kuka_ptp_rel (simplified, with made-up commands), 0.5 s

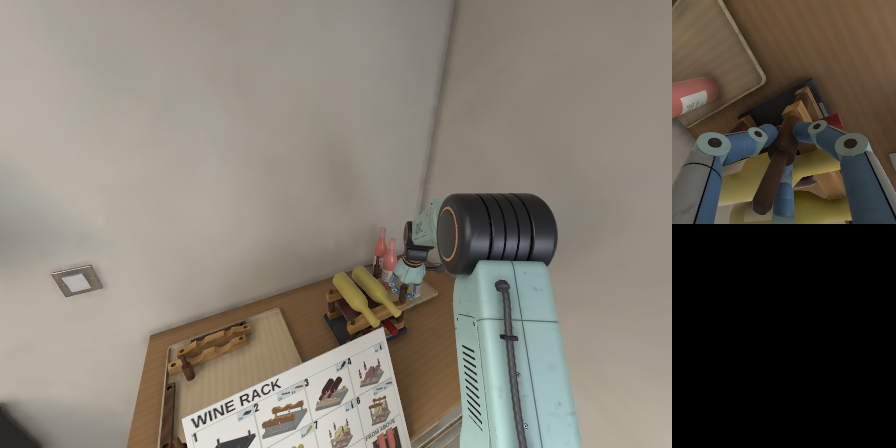R joints 32 30 92 4 41 -155, 507 -319 188, 21 -13 -97, -48 85 -22, 19, tips 0 -16 146, 16 9 147, -16 9 148. Torso joints 321. Base. Camera 50 168 743, 80 -41 -44, -45 -89 0

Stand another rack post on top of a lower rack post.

PTP_REL {A1 0.00, A2 0.75, A3 0.48, A4 0.08, A5 -1.23, A6 -0.12}
GRIP(4.1)
